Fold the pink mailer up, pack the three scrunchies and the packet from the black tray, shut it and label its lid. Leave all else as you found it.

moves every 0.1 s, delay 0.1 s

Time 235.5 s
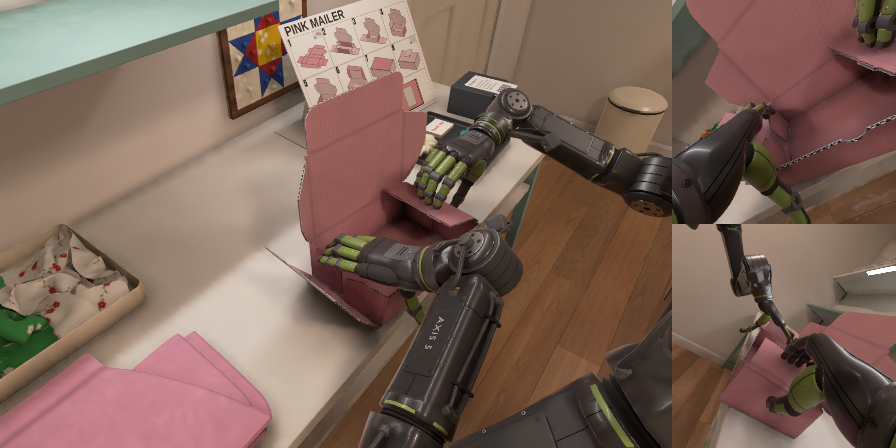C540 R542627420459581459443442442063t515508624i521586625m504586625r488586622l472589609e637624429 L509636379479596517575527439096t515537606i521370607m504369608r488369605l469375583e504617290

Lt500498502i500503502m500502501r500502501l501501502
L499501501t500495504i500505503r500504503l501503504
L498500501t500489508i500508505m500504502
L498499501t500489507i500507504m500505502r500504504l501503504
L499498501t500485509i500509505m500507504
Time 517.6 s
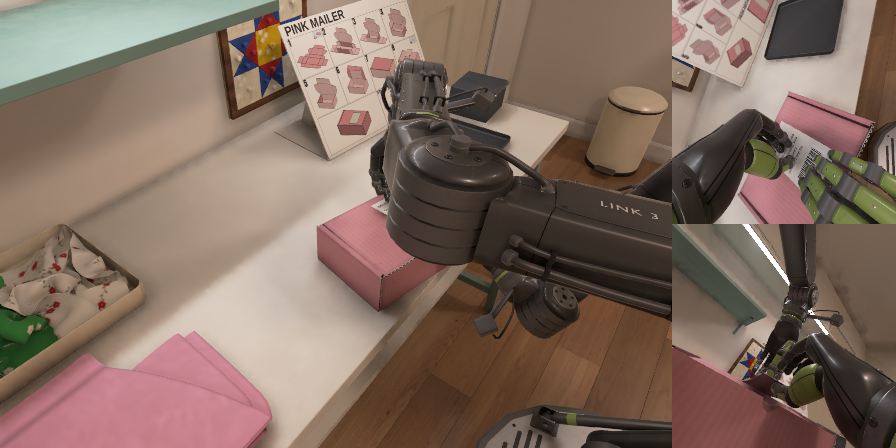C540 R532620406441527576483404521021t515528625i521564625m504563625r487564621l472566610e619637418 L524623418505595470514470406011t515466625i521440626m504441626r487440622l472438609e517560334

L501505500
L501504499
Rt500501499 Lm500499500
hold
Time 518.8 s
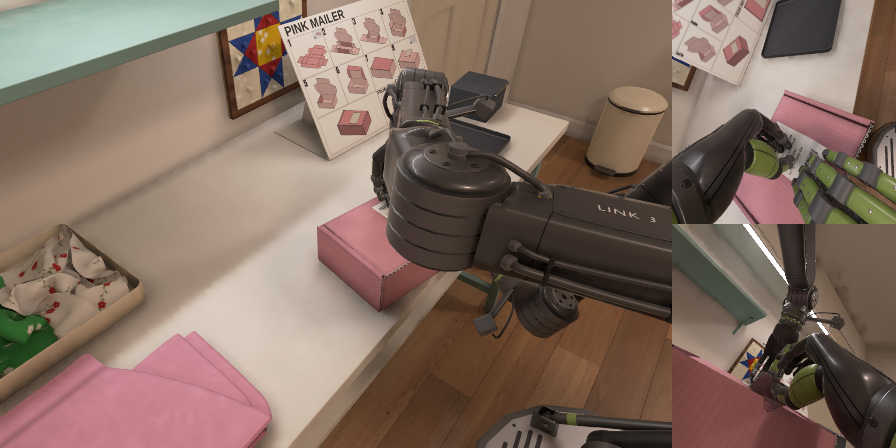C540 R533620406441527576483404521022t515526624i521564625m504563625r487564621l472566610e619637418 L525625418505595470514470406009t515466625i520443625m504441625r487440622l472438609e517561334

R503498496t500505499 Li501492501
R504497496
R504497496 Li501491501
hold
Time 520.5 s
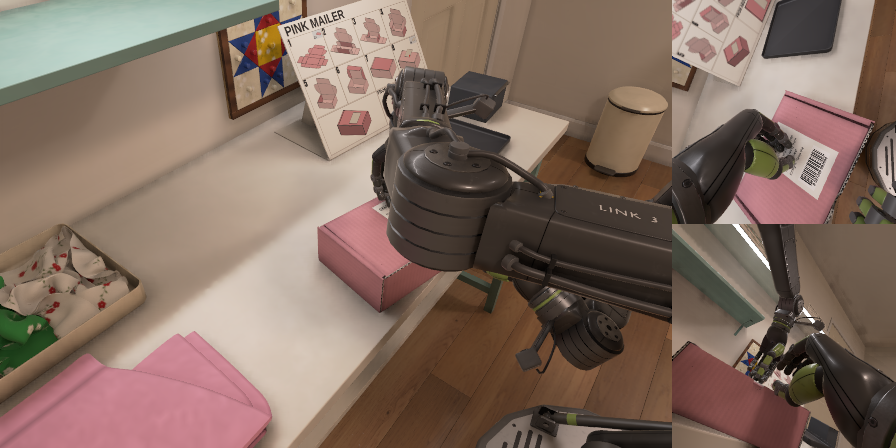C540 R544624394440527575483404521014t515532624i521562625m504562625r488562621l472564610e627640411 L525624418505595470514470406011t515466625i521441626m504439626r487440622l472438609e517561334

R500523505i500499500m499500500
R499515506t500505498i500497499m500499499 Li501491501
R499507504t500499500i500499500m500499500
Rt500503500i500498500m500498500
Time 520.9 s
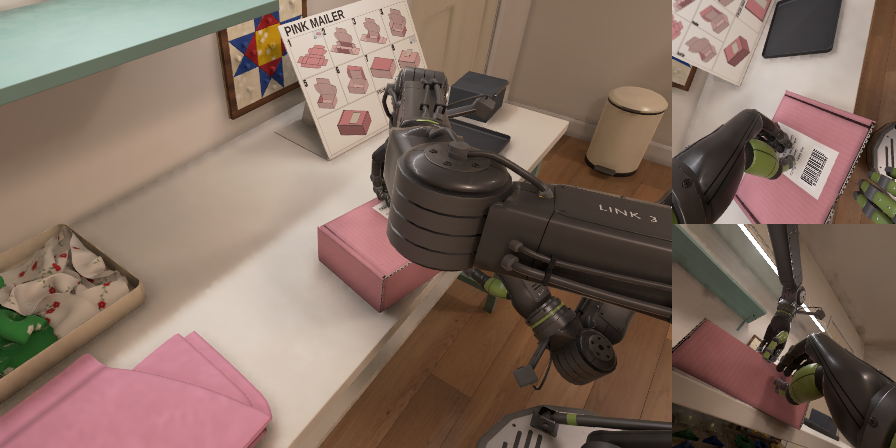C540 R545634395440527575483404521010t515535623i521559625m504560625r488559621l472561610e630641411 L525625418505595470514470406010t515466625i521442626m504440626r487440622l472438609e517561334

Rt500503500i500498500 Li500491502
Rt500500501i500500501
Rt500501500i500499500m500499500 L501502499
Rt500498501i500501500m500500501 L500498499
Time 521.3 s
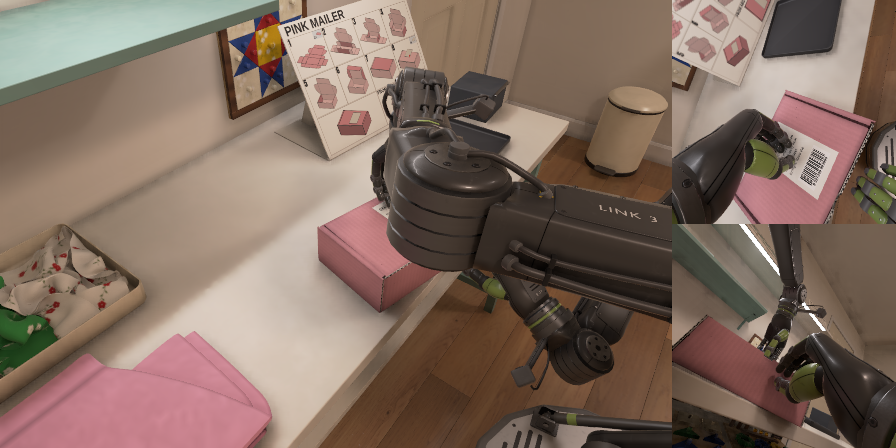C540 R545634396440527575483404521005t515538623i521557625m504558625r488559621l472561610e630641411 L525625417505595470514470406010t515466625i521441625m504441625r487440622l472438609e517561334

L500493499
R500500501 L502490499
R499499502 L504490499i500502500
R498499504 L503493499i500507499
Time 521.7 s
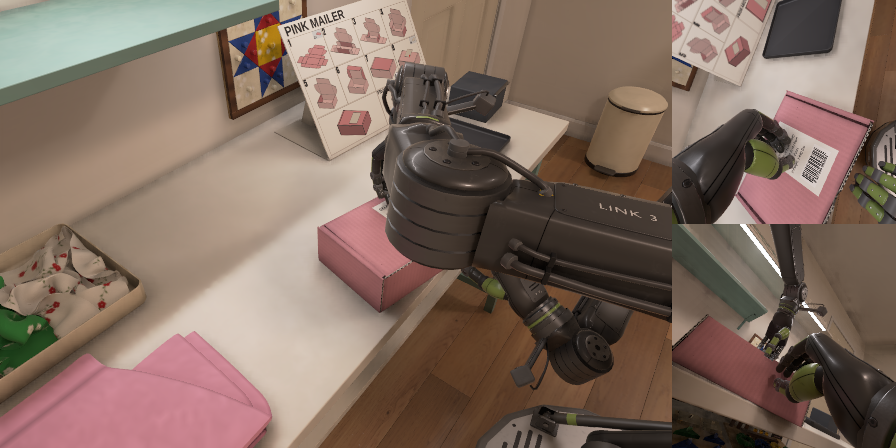C540 R545635396440527575483404521008t515536624i521558625m504558626r488559621l472561610e630641411 L525623417505595470514469406014t515466625i521433627m504441626r487440622l472438609e517560334

R496499506
R495499507 L501499500i500505499
R495499507
R495499508
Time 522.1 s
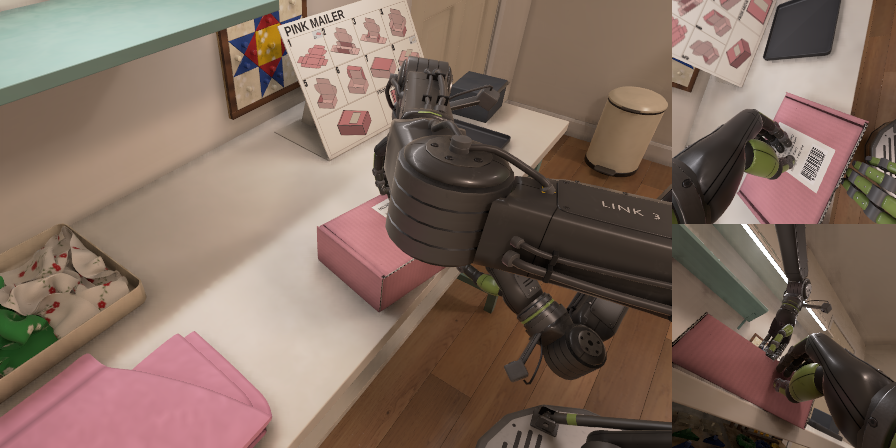C540 R543634398440527575483404521008t515535624i521558625m504558626r488559621l472561610e629641412 L526621417505595470514469406011t515466625i521439626m504441626r487440622l472438609e517559334

R494499509
R493499510
R492499511
R491499512
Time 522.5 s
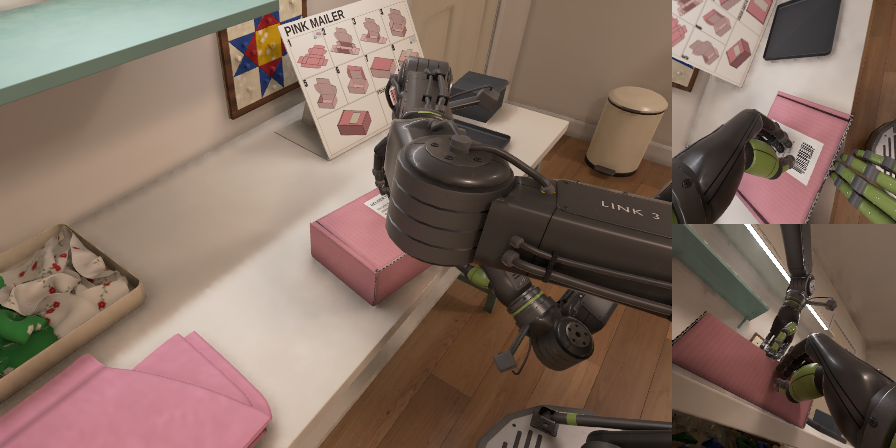C540 R540634402440527575483404521008t515535624i521558625m504558626r488559621l472561610e628640414 L526621417505595470514469406010t515466625i521441626m504441626r487440622l472438609e517559334

R491499512
R492499510i500500501e494497508
R494499508
R497499505
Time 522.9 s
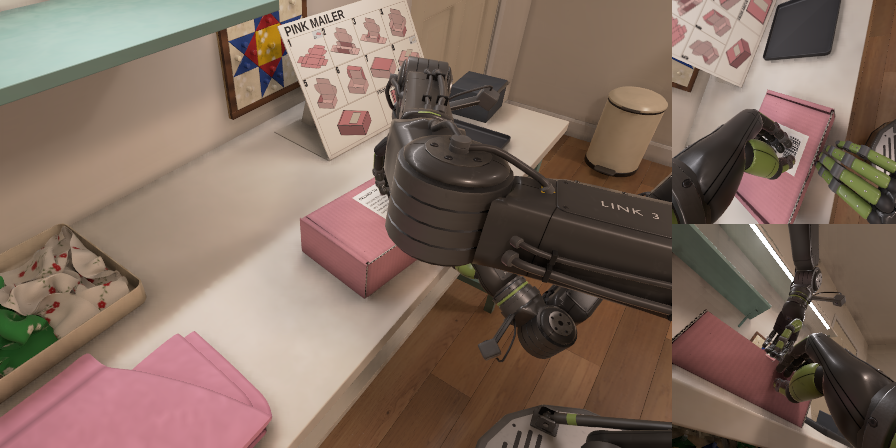C540 R536634407440527575483404521008t515535624i521558625m504558626r488559621l472561610e627639417 L526621417505595470514469406010t515466625i521441626m504441626r487440622l472438609e517560334

hold
hold
Ri500500499
L501499500
L504500502500497501500
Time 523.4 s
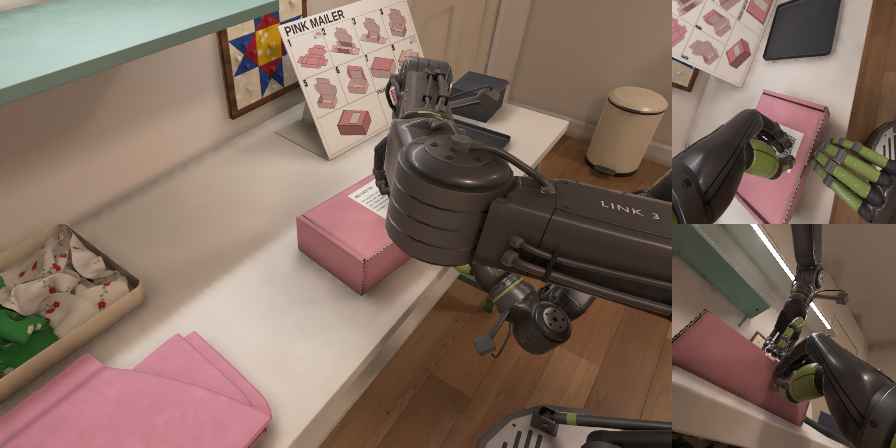C540 R535634408440527575483404521008t515535624i521558626m504558626r488559621l472561610e626639417 L526621417505595470514469406010t515466625i521441626m504441626r487440622l472438609e517559334

L506501504500495501500
L507504505500495500500
L506507504500495500500
L504508502500496500500
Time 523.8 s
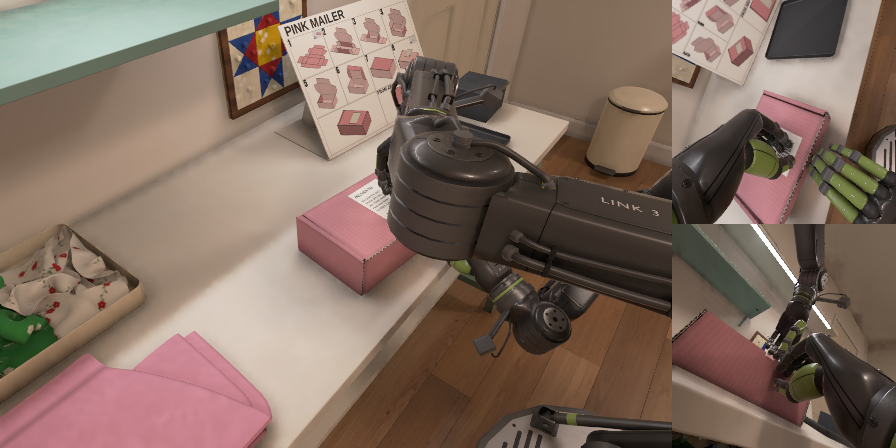C540 R535634408440527575483404521008t515535624i521558625m504558626r488559621l472561610e626639417 L527622418506595470519469407010t515466625i521441626m504441626r487440622l472438609e518559335

R500499500 L502507500
L501505499
L501502499
hold
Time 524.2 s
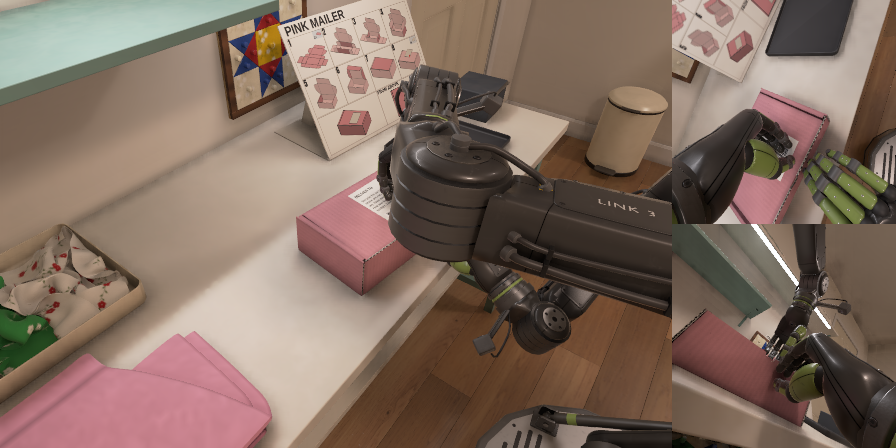C540 R535634408440527575483404521008t515535624i521558625m504558626r488559621l472561610e626639417 L528625419508595470523470408010t515466625i521442625m504441626r487440622l472438609e518561336

L501501499i500498500
L501497499
L500493500
L494491506
L487492513
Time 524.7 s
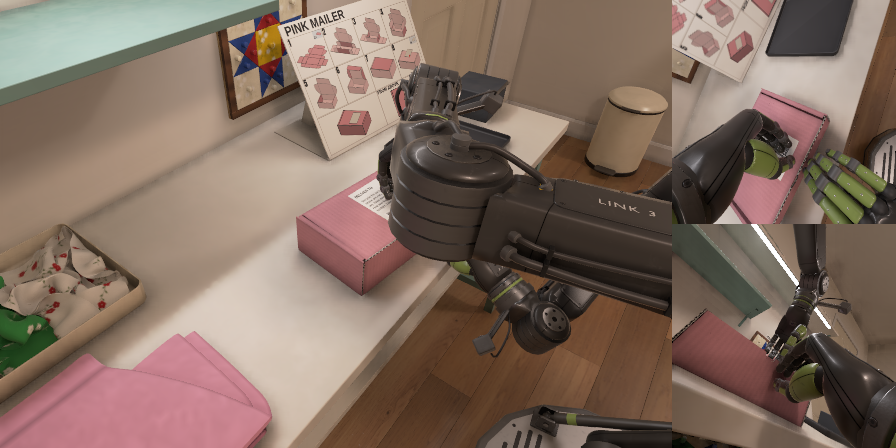C540 R535634408440527575483404521008t515535624i521558625m504558626r488559621l472561610e626639417 L528624419508595470523469408011t515466625i521440625m504441626r487440622l472438609e518561336

L485497515
L487502513i500501500
L493506508
L498506503e502501504
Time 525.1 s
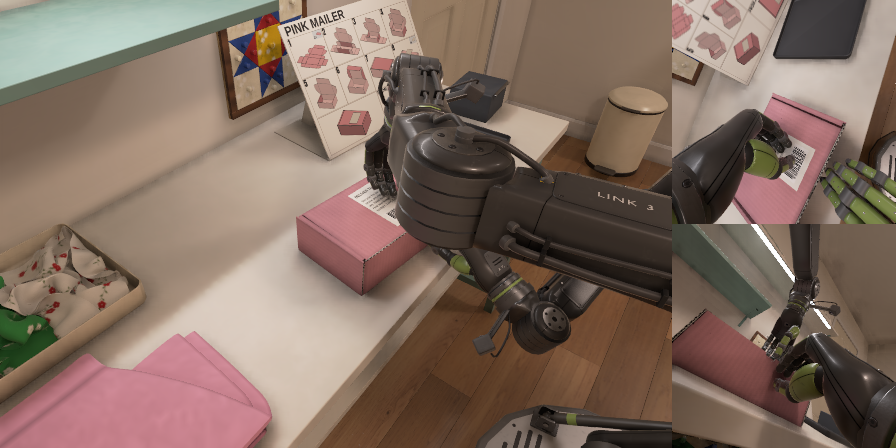C540 R535634408440527575483404521008t515535624i521558625m504558626r488559621l472561610e626639417 L522623425508595470523469408011t515466625i521440625m504441626r487440622l472438609e520562341

R501499499 L500504500
L501503499i500499500
hold
L501501498m500499500
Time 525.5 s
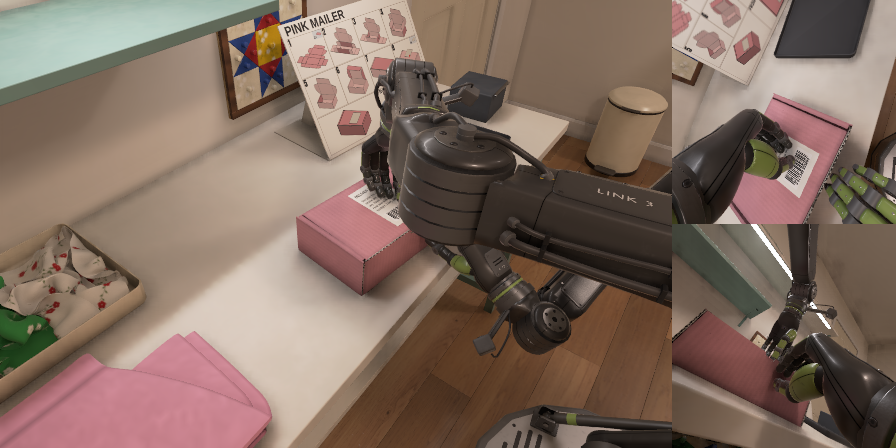C540 R535634408440527575483404521008t515535624i521558625m504558626r488559621l472561610e626638417 L522625426507595471523470407009t515466625i521442625m504441625r487440622l472438609e521562342

L501497499
L500493501i500497501
L494491507i500498501
L487492513i500500501
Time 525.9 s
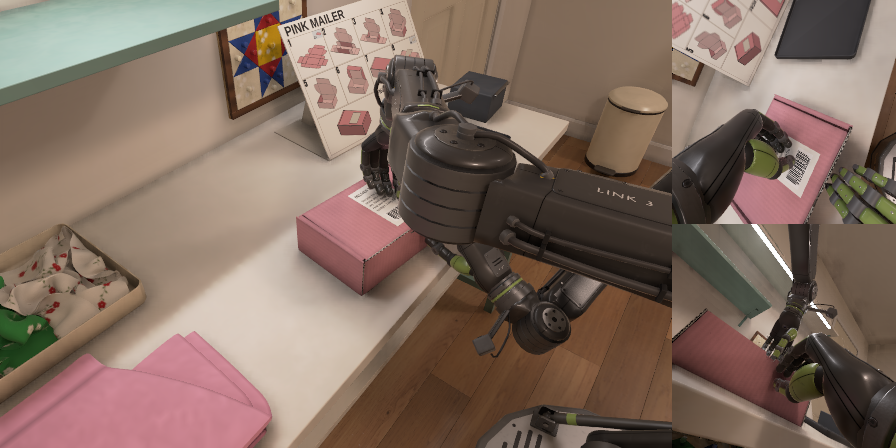C540 R535635408440527575483404521008t515535624i521558625m504558626r488559621l472561610e626638417 L521624427508595470523469408011t515466625i521440625m504441625r487440622l472438609e521562343

L485497514i500501500
L486502512
L492506507
L499507503
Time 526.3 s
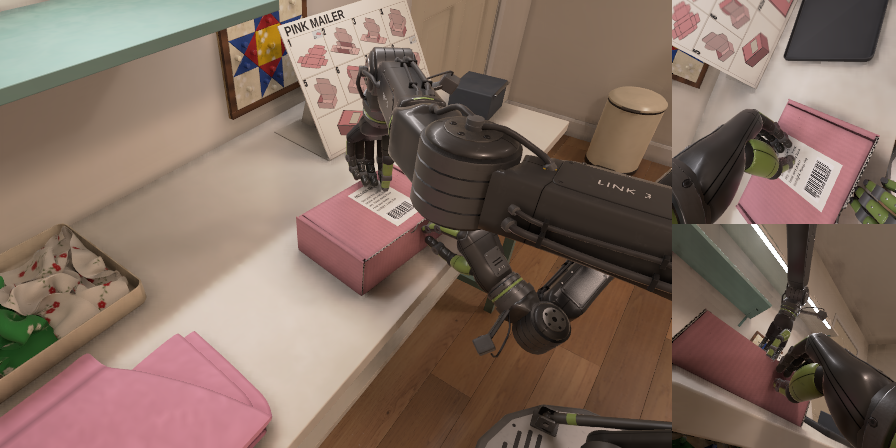C540 R535634408440527575483404521008t515535624i521558625m504558626r488559621l472561610e626638417 L515623432508595470523469408010t515466625i521441626m504441625r487440622l472438609e524563349

L501504500
L501503498
hold
hold
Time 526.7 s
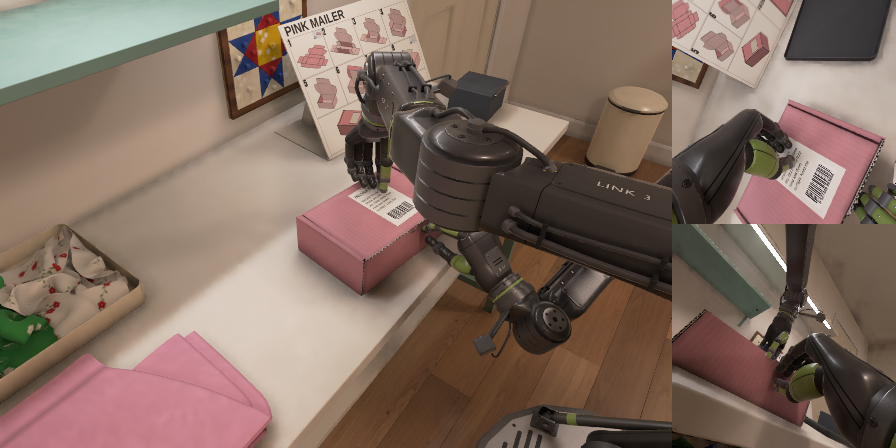C540 R535634408440527575483404521008t515535624i521558625m504558626r488559621l472561610e626638417 L515625433507595471523470407009t515466625i521443625m504441625r487440622l472438609e525564350

Li500497501
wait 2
L501498498i500496501
L500494497
L493492492
L486492486i500501500
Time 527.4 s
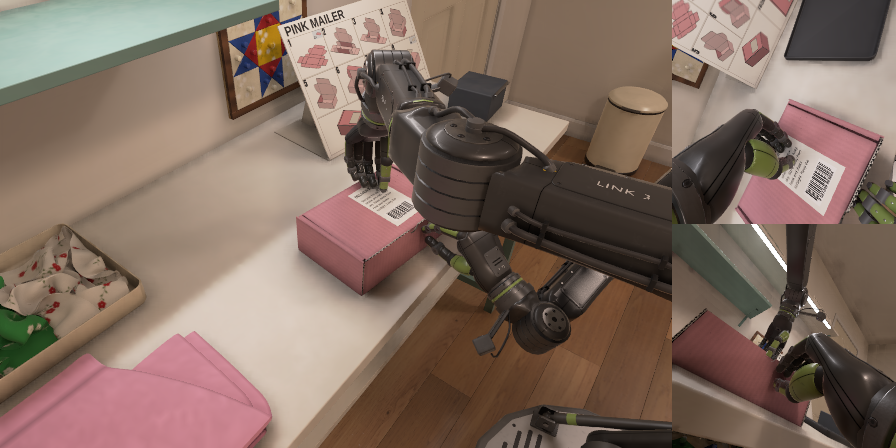C540 R535635408440527575483404521008t515535624i521558625m504558626r488559621l472561610e626638417 L515624433508595470523469408011t515466625i521439626m504441625r487440622l472438609e525564350

L485497485
L488502487
L493505492
L498506497
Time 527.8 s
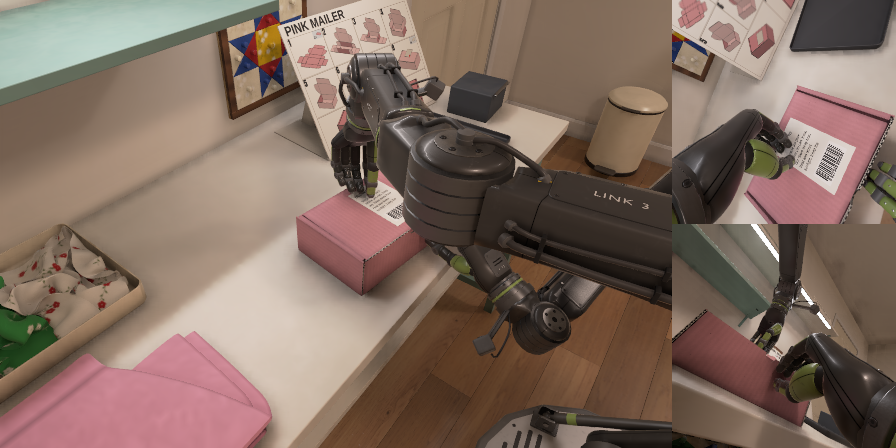C540 R535634408440527575483404521008t515535624i521558625m504558626r488559621l472561610e626638417 L509623427508595470523469408011t515466625i521440626m504441625r487440622l472438609e522564345

L501505500e500499502
L501503500
hold
hold
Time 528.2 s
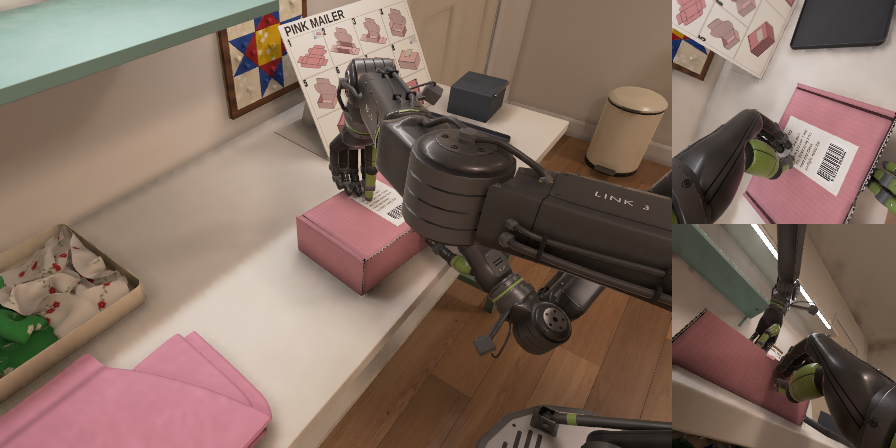C540 R535634408440527575483404521008t515535624i521558625m504558626r488559621l472561610e626639417 L508625427507595471523470407009t515466625i521443625m504441625r487440622l472438609e522564344

L502498499i501497500
L503494497
L509492491
L516493485
L518497483i499501500
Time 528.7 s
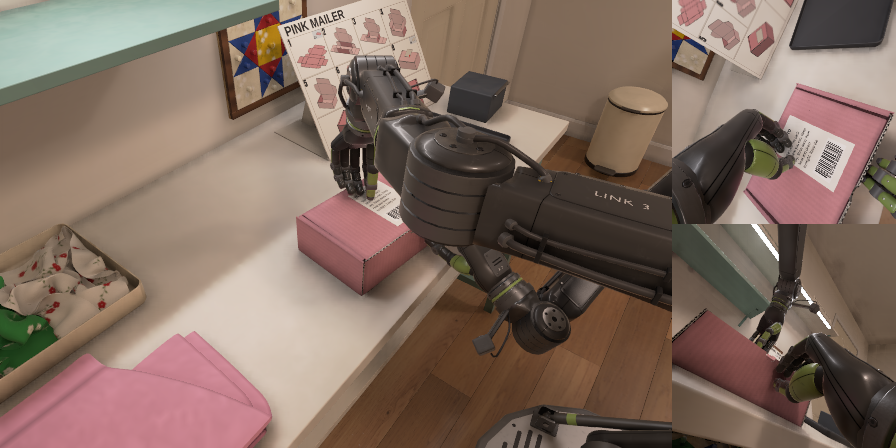C540 R535635409440527575483404521008t515535624i521558625m504558626r488559621l472561610e626639417 L509623425508595470523469408011t515466625i522440625m504441625r487440622l472438609e521563342

L516502484
L510506491
L504507497
L501505500
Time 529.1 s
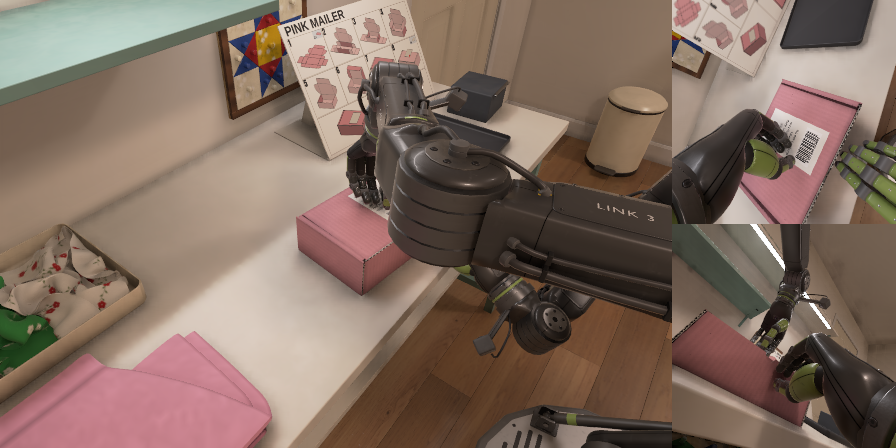C540 R535634408440527575483404521008t515535624i521558625m504558626r488559621l472561610e626639417 L515624419507595471523470407010t515466625i521441625m504441625r487440622l472438609e518562336

L501502500
hold
Li501498501
L500497500
L502493498
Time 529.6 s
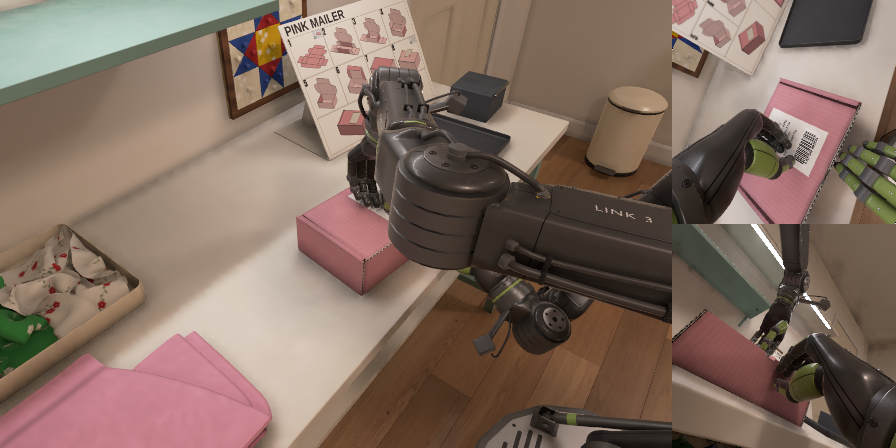C540 R535634408440527575483404521008t515535624i521558625m504558626r488559621l472561610e626639417 L515625420507595471523470407009t515466625i521442625m504441625r487440622l472438609e518563336

L509490492
L516492485
L519498483e495493485
L517503485
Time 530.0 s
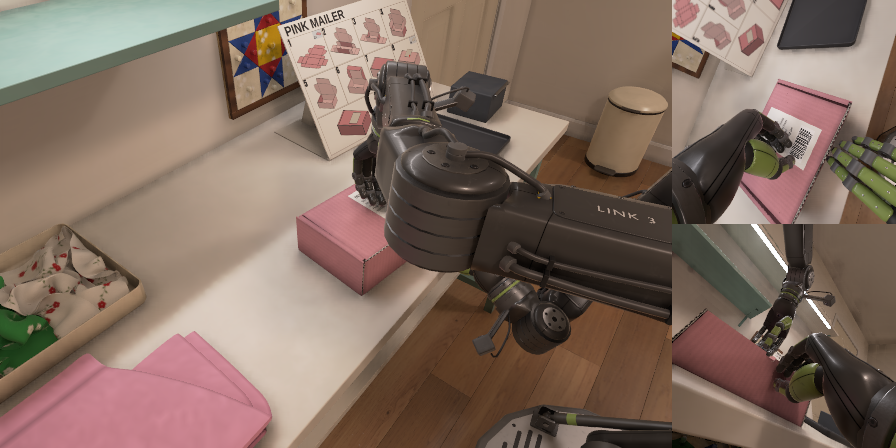C540 R535635408440527575483404521008t515535624i521558625m504558626r488559621l472561610e626639417 L518623417508595470523469408011t515466625i521440626m504441625r487440622l472438609e516561332

L510505491
L504507496
L501505499
L501503500
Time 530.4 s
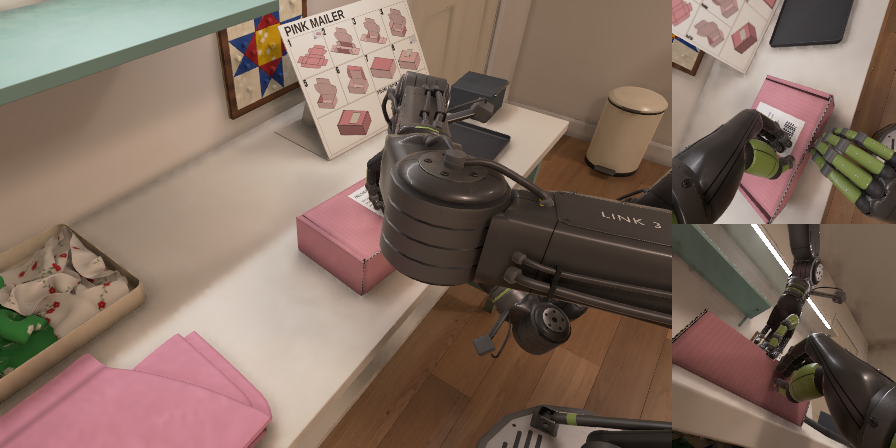C540 R535635408440527575483404521008t515535624i521558625m504558626r488559621l472561610e626638417 L523624412507595470523470408011t515466625i521440626m504441625r487440622l472438609e515560329

hold
Li499499500
hold
L501501499
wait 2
R503499496 L501496499
R506498493t500499500i500501501m500501500r500501500l501501500 L501491499t500503499i501494501m500496500r500497500l500497500
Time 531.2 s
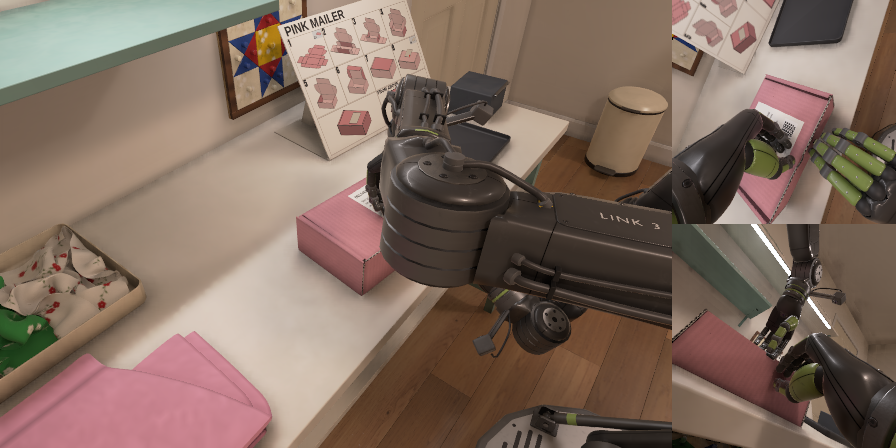C540 R535634408440527575483404521008t515535624i521558625m504558626r488559621l472561610e626638417 L523625412508595471523470407010t515466625i520442625m504441625r487440622l472438609e515561329

R510495490 L500482498501500500500t500503500
R513493490t500494500i500506500m500506500r500506500l500506500 L499474495502499501500t500505500i500495500m500495500r500495500l500495500
R515490491t500490500i500510500m500510500r500509500l500510500 L496467487504499502500t500510500i500492500m500491500r500491500l500490500
R516486494501500501500t500496500i500504500m500504500r500504500l500504500 L492464478506498502500t500506500i500496500m500495500r500495500l500495500
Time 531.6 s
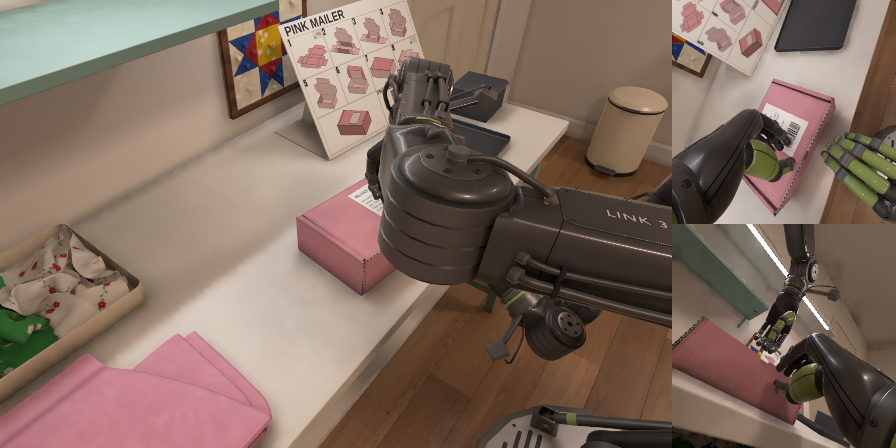C540 R538633405440527575483404521012t515534624i521560626m504560626r488561621l473563610e628639416 L523619411507596472523471407018t515469624i521436626m504437625r487436622l472434609e515558327

R517479496502500502500t500487500i500512500m500512500r500510500l500511500e506502507 L488463473507497501500t500515500i500486500m500486500r500490500l501488500e496483461
R518474497502500502500t500496500i500504500m500504500r500504500l500504500 L486467471507496501500t500504500i500496500m500496500r500496500l500496500
R519468499502500501500t500485500i500515500m500513500r500514500l500515499 L484471468506495502500t500514500i500486500m500486500r500486500l500486500
R519464501502500501500t500497500i500503500m500503500r500504500l500507500e505499509 L483475464506494503500t500503500i500497500m500497500r500495500l500495500
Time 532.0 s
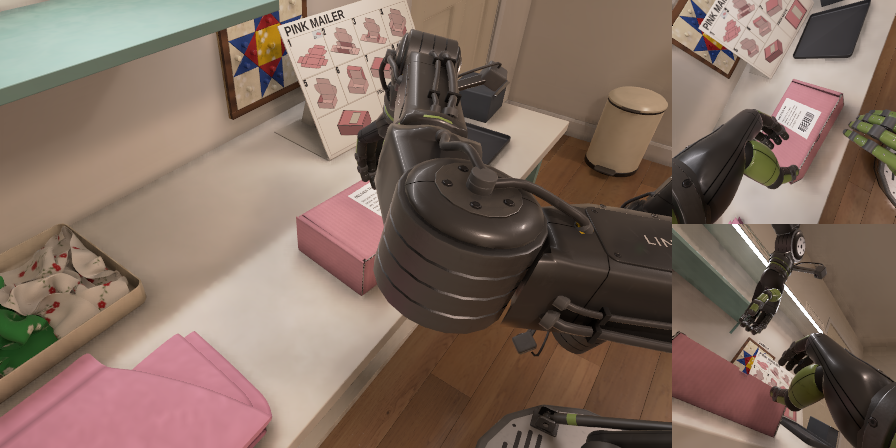C540 R545625403439525575484403520035t515522625i521572626m504572626r488571621l472574610e631640418 L518604401506598482528481406042t515482625i521424626m504424625r487426622l473423609e513551311

R521459502502500502500t500487500i500513500m500513500r500513500l500512499 L480479460506494502500t500514500i500486500m500486500r500487500l500490499
R523456503502500502500t500497499i500502499m500503499r500503500l500501500 L477481459506494502500t500504500i500497500m500497500r500496499l500498499
R521460503t500486499i500513499m500513499r500514500l500510498e502498506 L479486464505495502500t500514500i500487500m500487500r500486499l500491498
R516468504501501501500t501482500i500521499m500521500r500519500l500517494 L484491473503496502500t500518499i500486500m500482500r500484499l500486495
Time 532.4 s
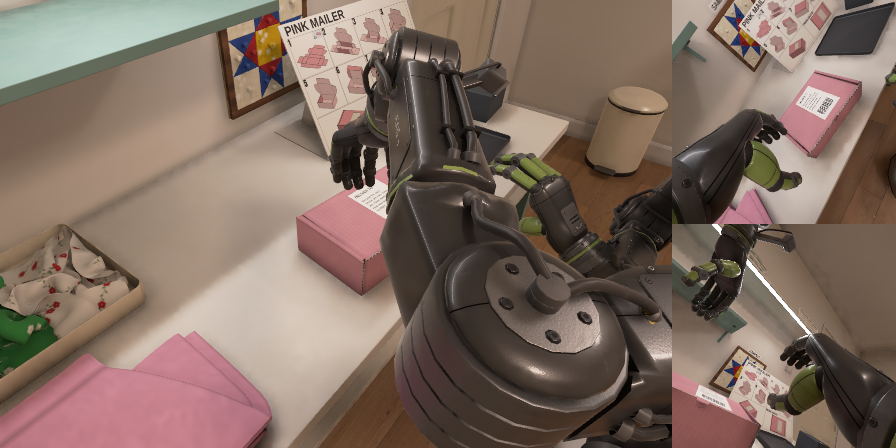C540 R555605403439522576486402517055t515512624i521582626m504582625r488583622l472585609e634640421 L507594382503600493538493408064t515492625i521414626m504414625r487414622l472413609e515551290

R508483503501501501500t501483500i500518500m500521500r500518500l500517494 L492496486r500486500
R503494502t500487499 L498499496500500500500i500493499r500492500l500491496
Ri500503499r500505500 Li500496499r500495500
hold
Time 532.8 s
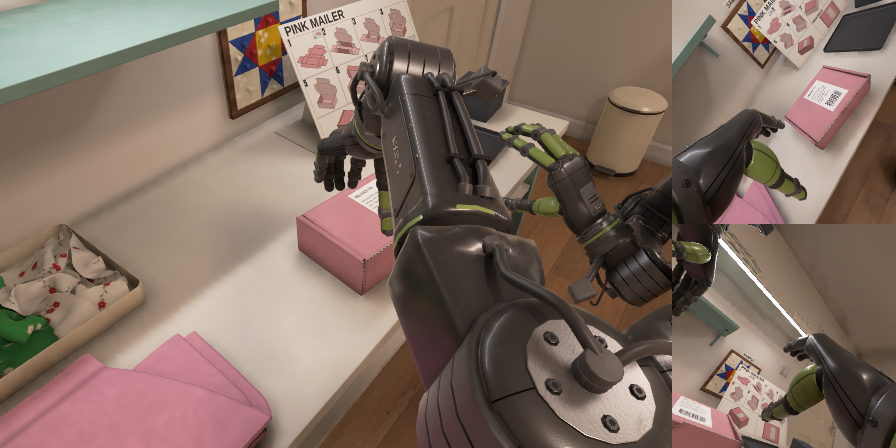C540 R558599404439521576486402516096t515491624i521602625m504604625r487602622l472603603e634639422 L504593377502600495540495408096t515510624i521398626m504396625r487398622l472398604e517552282

Rr500502500
Ri500501500
L501498501
L502498502
L502499502
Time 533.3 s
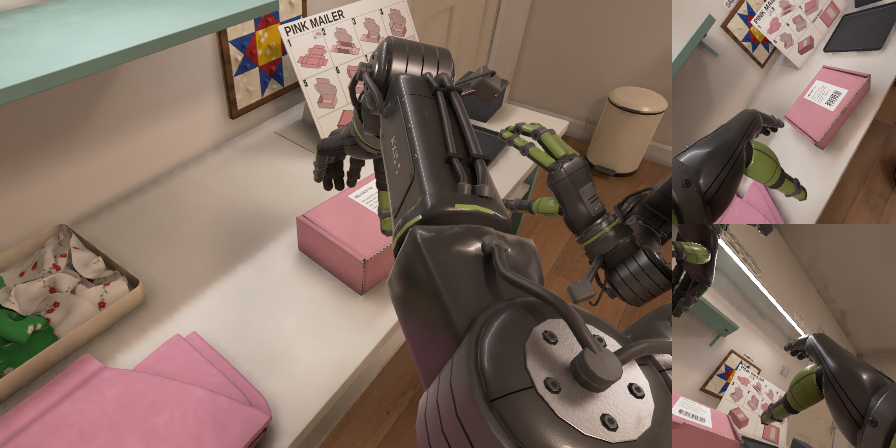C540 R558599404439521577487402516096t515489623i521605625m504604625r487604622l472602603e634639422 L504593377502600495540495408096t515510624i521396625m504396625r487395622l473398604e517552282

hold
hold
hold
hold
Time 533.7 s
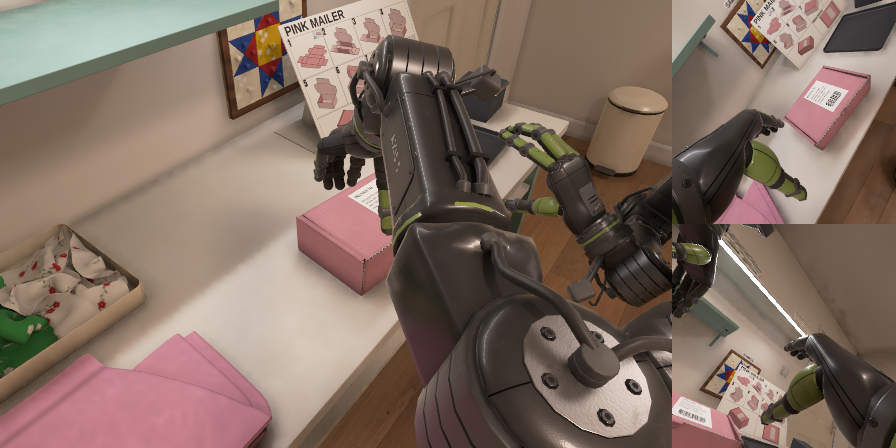C540 R558599404439521577487402516096t515489623i521604625m504604625r487604622l472602603e634639422 L504593378502600495540495408096t515510624i521396625m504396625r487395622l473398604e516552282

hold
hold
hold
hold
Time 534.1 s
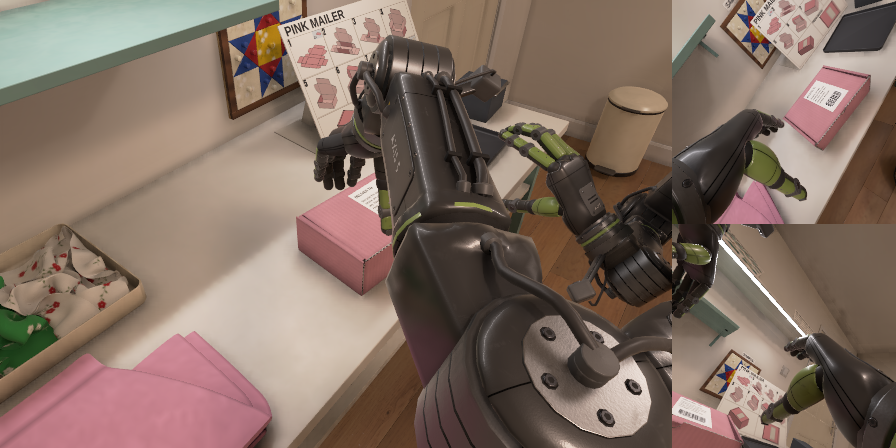C540 R558599404439521577487402516096t515489623i521604625m504604625r487604622l472602603e634639422 L504593378502600495540495408096t515510624i521396625m504396625r487395622l473398604e516552282

hold
hold
hold
hold
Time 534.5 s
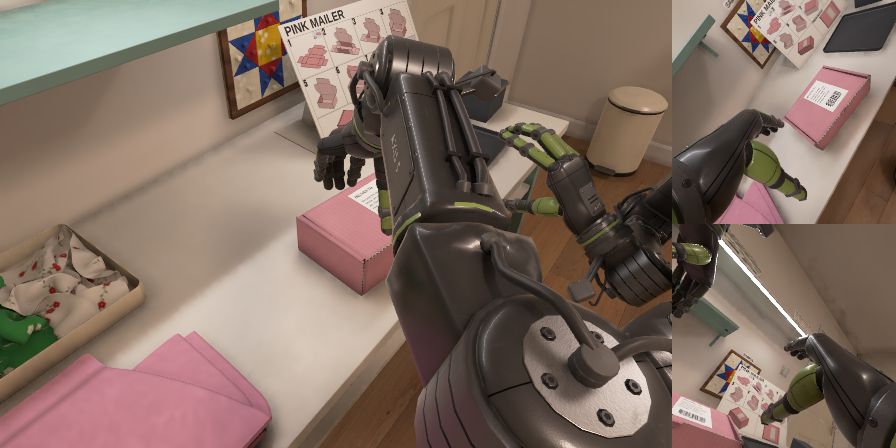C540 R558599404439521576487402516096t515489623i521604625m504604625r487604622l472602603e634639422 L504593378502600495540495408096t515510624i521396625m504396625r487395622l473398604e516552282

done
